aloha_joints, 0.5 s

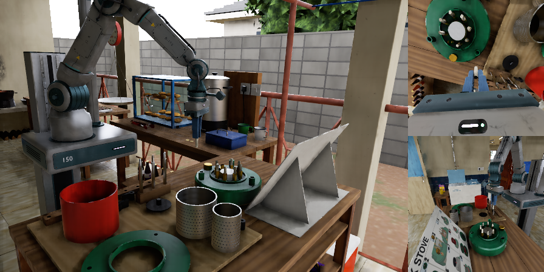R joints -25 28 12 107 -7 47 19, 461 275 1024, 0 0 -100, 38 -93 0, 9. Torso joints 591. Camera 1156 -418 1279, -67 70 -26, 72 69 2
[-0.441, 0.482, 0.203, 1.860, -0.130, 0.814, 0.324, 0.08, 0.591]

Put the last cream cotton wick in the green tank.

[-0.590, 0.730, 0.189, 1.559, -0.164, 0.866, 0.450, 0.07, 0.591]
